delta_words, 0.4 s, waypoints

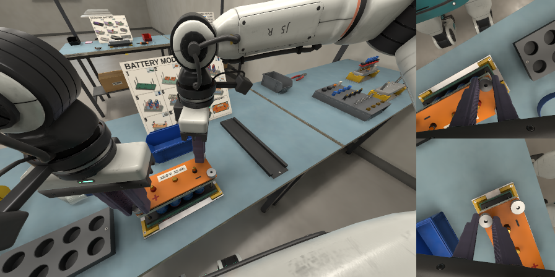R -22 302 240, 0 100 0, -7 0 -100, 24. L -146 303 101, 0 100 -1, -99 0 -12, 23. Base. Camera 425, 0 71 70, 100 0 0

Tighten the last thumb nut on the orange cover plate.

R right 1 down 1 near 1 cw 54 close 12 L right 3 away 3 tipaway 1 cw 54 close 11 B500500500
